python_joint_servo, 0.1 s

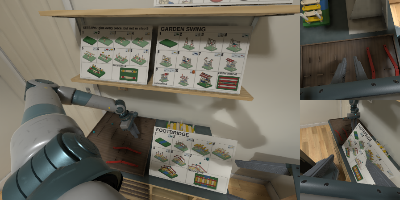R joints 53 44 -40 142 -87 78 -3, 392 -60 344, -1 71 -71, 100 1 0, 113. L joints 22 89 -54 121 -98 45 -29, 409 447 92, 18 -28 -94, -85 -52 -1, 25. Torso joints 821. Base. Head 42 36. Camera 119 60 742, 60 54 -59, 67 -74 0
right.servo_j([0.929, 0.773, -0.707, 2.482, -1.517, 1.364, -0.055])
right.gripper.move(0.113)
left.servo_j([0.383, 1.561, -0.935, 2.113, -1.714, 0.794, -0.499])
left.gripper.move(0.025)
torso.move(0.821)
base.move(0.000, 0.000, 0.000)
head.move(0.732, 0.629)

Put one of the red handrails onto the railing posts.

right.servo_j([0.930, 0.772, -0.707, 2.482, -1.517, 1.364, -0.055])
left.servo_j([0.289, 1.697, -1.038, 2.189, -1.750, 0.600, -0.521])
